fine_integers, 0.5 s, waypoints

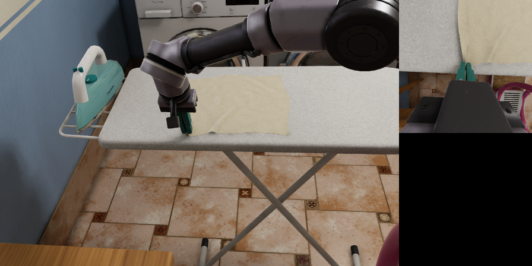R 534 658 906, 35 -2 -94, -3 -100 1, 2. Camera -301 474 1554, 78 14 -62, 12 -99 -8
53421,65827,90608,30737,-488,5542,224

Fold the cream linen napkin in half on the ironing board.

54547,58341,97156,31132,389,3177,538
